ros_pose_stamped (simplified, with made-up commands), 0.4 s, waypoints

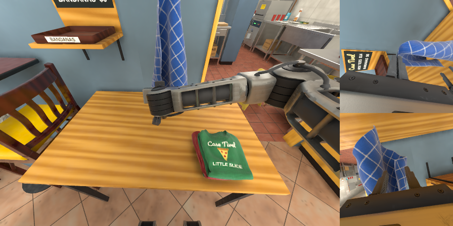R 525 40 258, 89 8 -44, -9 100 0, 42. L 591 11 557, 82 22 -53, -48 -22 -85, 2. Base. Head 0 45. Camera 121 0 530, 71 0 -71, 0 -100 0
right_pose: {position: {x: 0.5249, y: 0.0396, z: 0.2584}, orientation: {x: -0.040, y: 0.849, z: 0.024, w: 0.527}}
right_gripper: {position: 0.0422}
left_pose: {position: {x: 0.5908, y: 0.0106, z: 0.5570}, orientation: {x: -0.717, y: 0.500, z: -0.311, w: 0.373}}
left_gripper: {position: 0.0021}
base: {forward: 0.0000, left: 0.0000, turn_left: 0.000}
head: {pan: -0.001, tilt: 0.786}

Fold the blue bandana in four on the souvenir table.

right_pose: {position: {x: 0.5531, y: 0.0424, z: 0.2449}, orientation: {x: -0.038, y: 0.848, z: 0.027, w: 0.527}}
right_gripper: {position: 0.0371}
left_pose: {position: {x: 0.5909, y: 0.0108, z: 0.5569}, orientation: {x: -0.717, y: 0.499, z: -0.311, w: 0.373}}
left_gripper: {position: 0.0035}
